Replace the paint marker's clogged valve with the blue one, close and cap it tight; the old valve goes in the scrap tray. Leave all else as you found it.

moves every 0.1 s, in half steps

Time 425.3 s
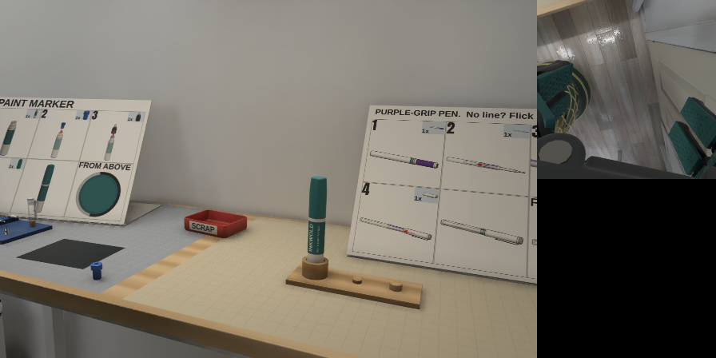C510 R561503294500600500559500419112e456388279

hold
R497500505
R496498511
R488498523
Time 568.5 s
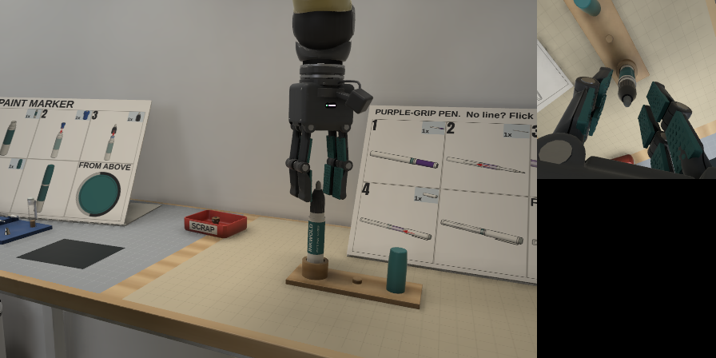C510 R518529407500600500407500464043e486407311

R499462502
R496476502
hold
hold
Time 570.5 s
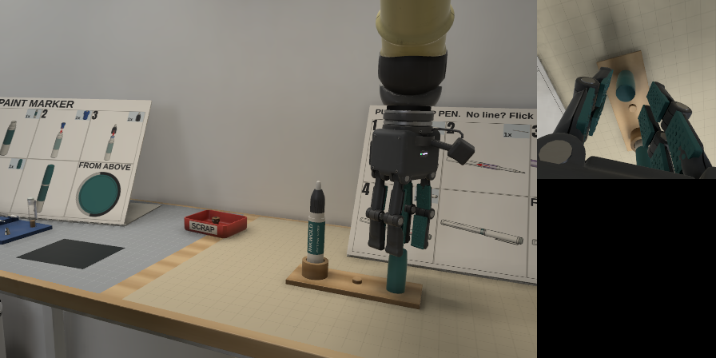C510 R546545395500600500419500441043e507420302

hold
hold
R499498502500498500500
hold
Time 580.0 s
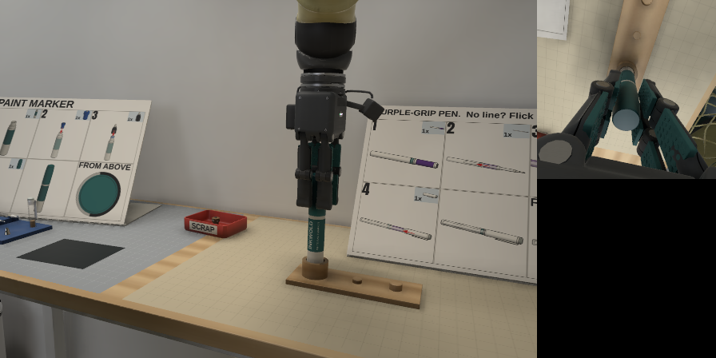C510 R518533407500600500460500408023e502415303

hold
hold
hold
R500502500
R499504502
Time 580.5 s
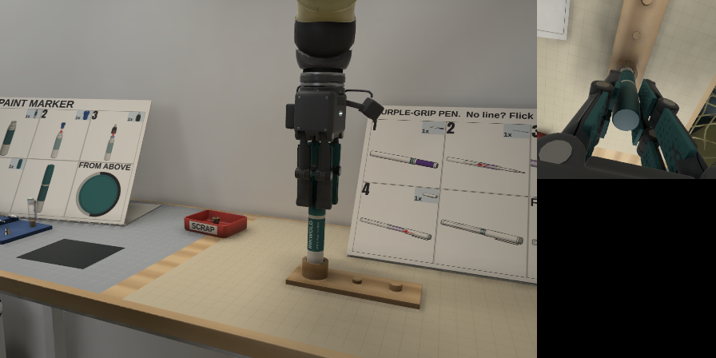C510 R518533406500600500460500408023e502415303

R499506502
R500506500
R500504500
hold
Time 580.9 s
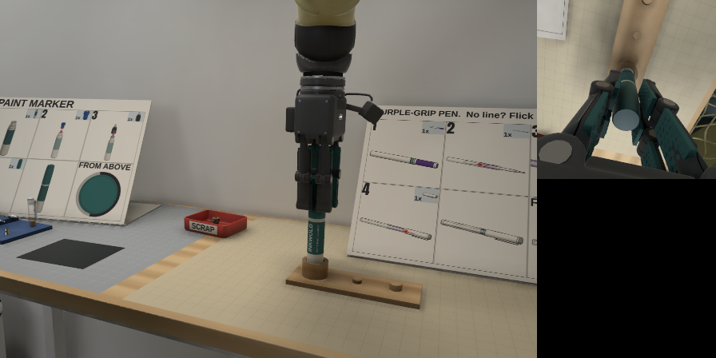C510 R518534407500600500460500408023e502415304

hold
R500502500500500500528
hold
hold
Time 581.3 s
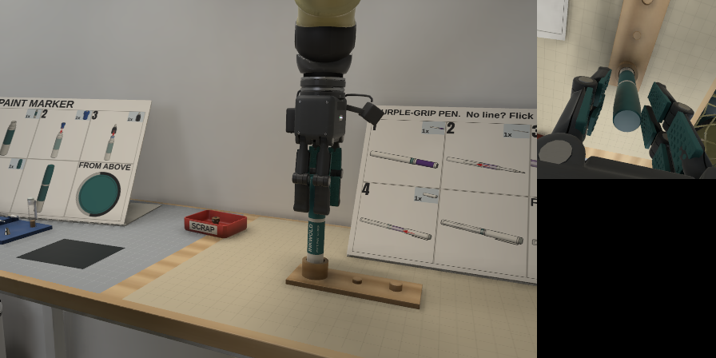C510 R518534407500600500460500408051e502416304

hold
R497492501
R499484502500496500500e502500492
R500466500500492500500
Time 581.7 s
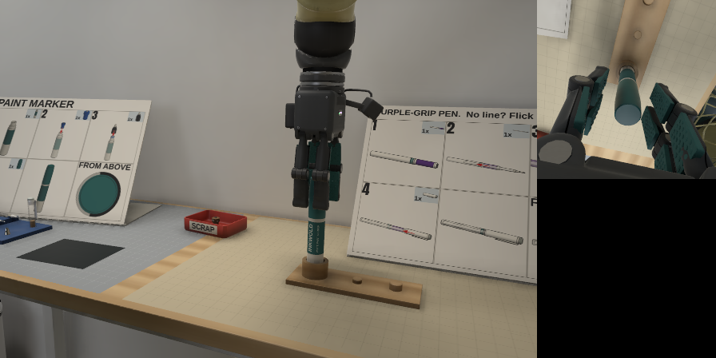C510 R518532407500600500462500408051e502415303

R503446495500488500500
R501426494500482500511e498486464
R500412493500478500500e500488458
R503412479498478499522
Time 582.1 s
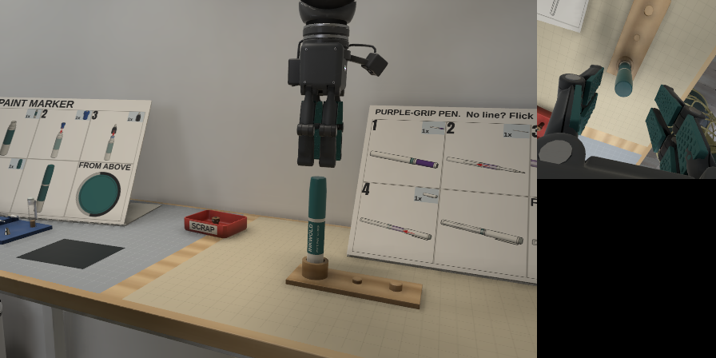C510 R519515405500600500475500403065e502413296

R507422457498478499500e502486436
R510440436500478500519
R515462420499478502500
R514478411499478502518e517504405
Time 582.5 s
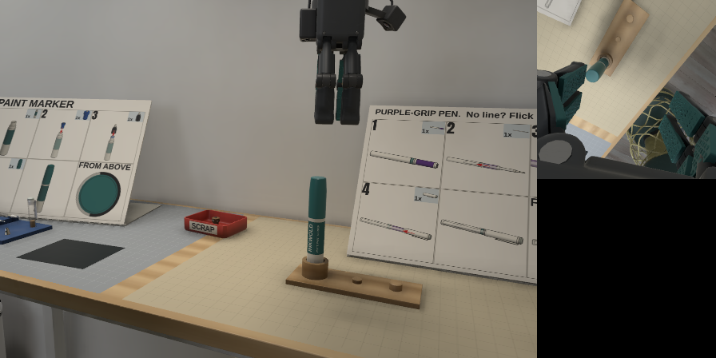C510 R521504392500600500490500400092e502410279

R515484409500478500500
R516488412498478499510e514512408
R514488422497480501500
R510490441497486501500
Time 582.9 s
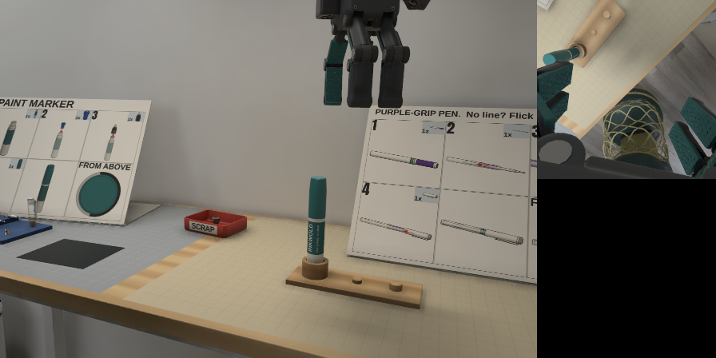C510 R525500372500600501508501400112e506413258

R506492459497492501500
R501494479500496500500
R500498493
hold
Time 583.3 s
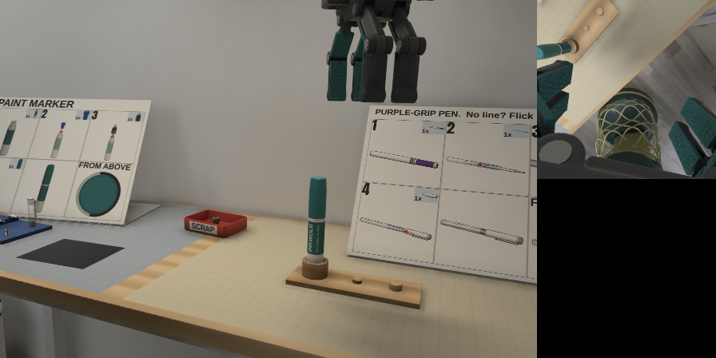C510 R525499367500600501511501401112e505413251

R499500502497500501500
hold
hold
R500500500
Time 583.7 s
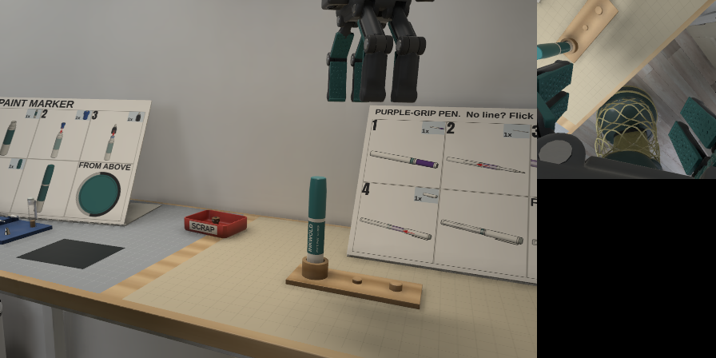C510 R525499367500600500511500401112e505413252

hold
hold
hold
hold
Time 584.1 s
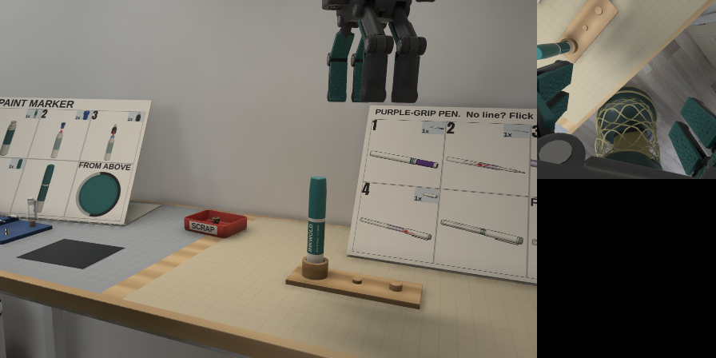C510 R525499367500600500511500401112e505413252

hold
hold
hold
hold
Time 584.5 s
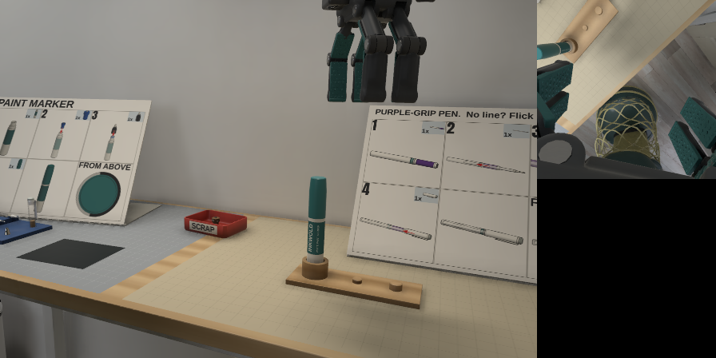C510 R525499367500600500511500401112e505413252

done
